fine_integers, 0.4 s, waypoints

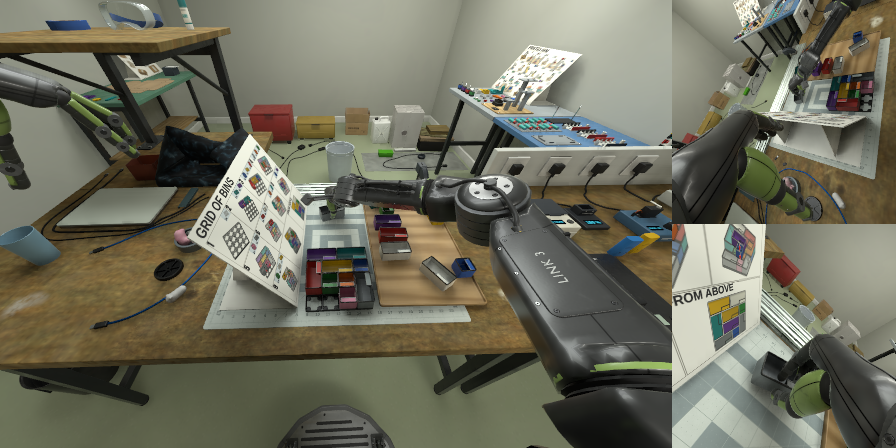R 681 -9 41, 15 3 -99, 97 19 16, 3, tips 15 33 124, 16 60 126, 6 43 74, -10 40 66, -22 39 59. L 397 337 387, 0 0 -100, -69 72 0, 96, tips 15 12 123, 21 -106 124, 4 -106 125, -13 -107 122, -28 -104 102. Base. Camera 106 -1 540, 72 -3 -69, -4 -100 0
68062,-943,4071,19348,23404,1879,335,1510,3348,12446,1573,6022,12563,630,4344,7386,-1030,4007,6583,-2172,3922,5942,39658,33711,38708,11735,-29113,8,9600,1505,1198,12309,2110,-10566,12424,398,-10619,12530,-1255,-10691,12154,-2814,-10437,10222,0,0,0

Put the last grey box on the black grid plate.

68014,-922,4034,19345,23405,1873,0,1513,4045,12452,1666,5223,12580,627,4345,7397,-1036,4004,6573,-2148,3919,5953,39672,33723,38699,11738,-29113,-10,9600,1502,1195,12310,2112,-10563,12425,398,-10616,12531,-1257,-10692,12153,-2815,-10435,10223,17,-12,-2
